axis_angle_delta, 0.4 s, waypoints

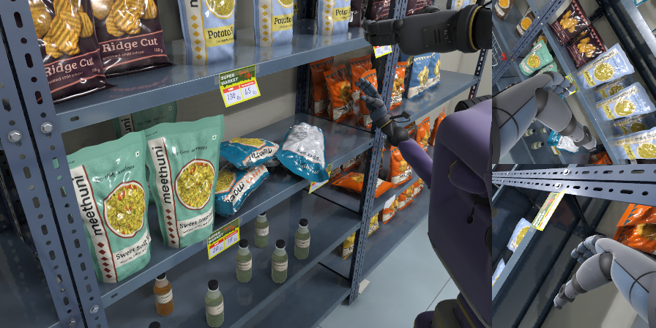R 337 -508 1146, 81 14 57, -7 -94 34, 74, tips 17 -4 106, 26 86 107, 7 86 107. L 472 93 1452, 4 -100 -2, -95 -5 31, 83, tips 17 11 104, 26 -92 107, 7 -92 107. Camera 732 795 1547, 0 -89 -46, -100 0 -1

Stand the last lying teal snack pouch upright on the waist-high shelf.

right position: 4.1 5.3 -3.6; rotation: -0.81 0.58 -0.09 24.2; gripper: 5.4; thumb: 0.0 1.0 0.0; index: 0.0 -1.0 0.0; middle: 0.0 -1.0 0.0
left position: 0.0 0.0 0.0
